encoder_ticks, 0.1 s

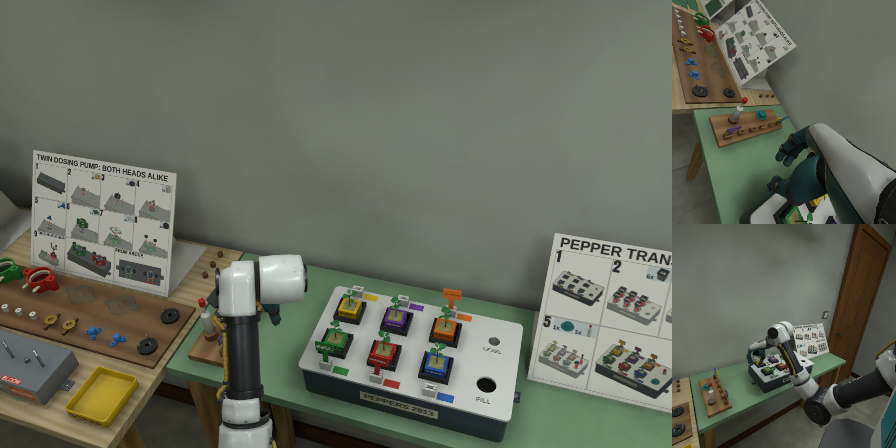R joints 29 3 111 14 -100 -11, 534 -208 199, 6 1 -100, 95 31 6, 20, tips 15 29 124, 23 64 125, 6 64 125, -10 40 66, -22 39 60. Torso joints 424. Base. Camera -202 -389 997, 78 6 -63, 3 -100 -6
2382,2081,3310,2212,908,1919,20,15,29,124,23,64,125,6,64,125,-10,40,66,-22,39,60,424,0,0,2048

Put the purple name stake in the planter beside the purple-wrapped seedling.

2411,2068,3270,2275,897,1834,20,15,29,124,23,63,125,6,65,125,-10,40,66,-21,39,60,424,0,0,2048
